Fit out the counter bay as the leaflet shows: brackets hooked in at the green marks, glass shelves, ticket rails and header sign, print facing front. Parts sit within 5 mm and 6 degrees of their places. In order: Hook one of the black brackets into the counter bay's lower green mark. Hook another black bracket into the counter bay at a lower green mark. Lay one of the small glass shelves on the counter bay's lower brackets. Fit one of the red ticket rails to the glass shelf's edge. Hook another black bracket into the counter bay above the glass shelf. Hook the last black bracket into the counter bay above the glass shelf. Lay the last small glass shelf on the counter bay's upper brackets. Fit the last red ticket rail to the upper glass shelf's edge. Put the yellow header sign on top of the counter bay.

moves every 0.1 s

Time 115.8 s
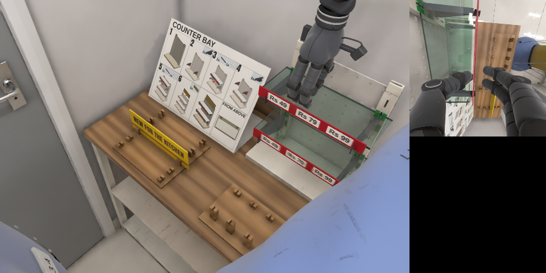C549 R557639408496600496434494425021t500477677i515520678m485520678e581524307

R458480514
R455498518500499500500
R453514519
R450521518
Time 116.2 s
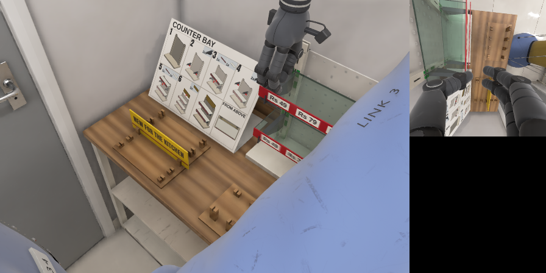C549 R539637415497600495435494424019t500478677i515520678m485520678e573522317

R448521517501500500500e486513532
R446520516e483512532
R445518516
R445519517
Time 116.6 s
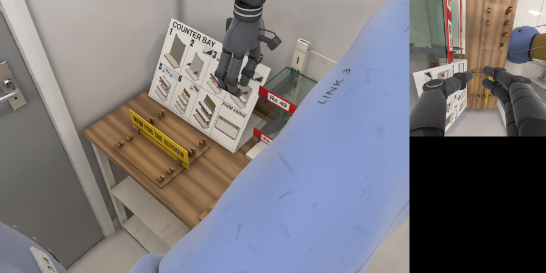C549 R517646421497600496435495424019t500478677i515520678m485520678e565526330

R446519518501500500500
R447521518
R447520518e473516534
R447521517e470516534
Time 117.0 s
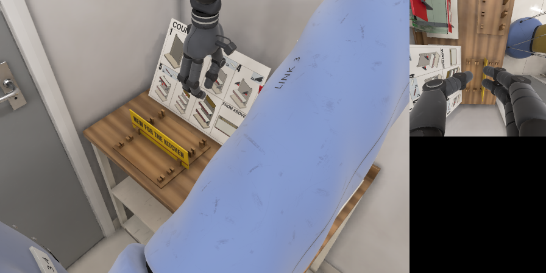C549 R494655428497600496435495424019t500478677i515520678m485520678e554533345

R447521517501500500500e470518533
R449525517e470522533
R453530516
R461538515e477536530
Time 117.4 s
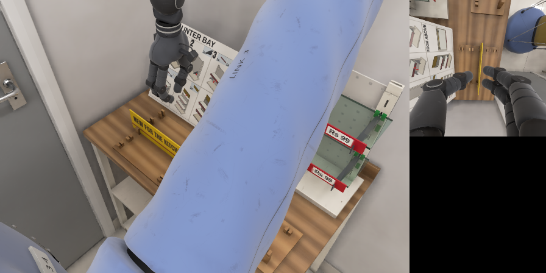C549 R473666435498600496435496424019t500478677i515520678m485520678e540541359

R469544512501500500500e483542527
R475549509
R481548506
R488542503
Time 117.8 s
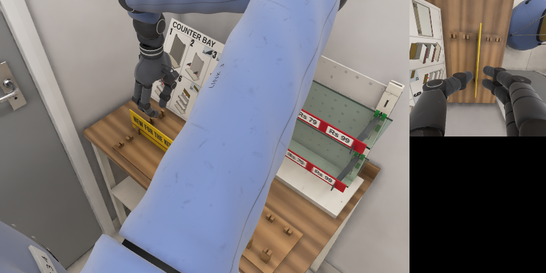C549 R462686439498600496435496424019t500478677i515520678m485520678e532557368

R494531501
R497521500
R498514499
hold
